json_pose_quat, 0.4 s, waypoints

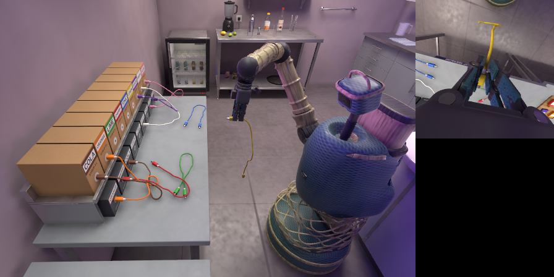R 595 -80 1085, 8 -1 -100, 14 99 0, 15. Base. Camera 877 776 1637, -13 -78 -61, -99 16 1
{"arm": {"position": [0.595, -0.080, 1.085], "rotation": [0.042, 0.071, 0.997, -0.002], "gripper": 0.015}, "base": [0.000, 0.000, 0.000]}

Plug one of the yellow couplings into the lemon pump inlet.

{"arm": {"position": [0.596, -0.080, 1.118], "gripper": 0.000}}
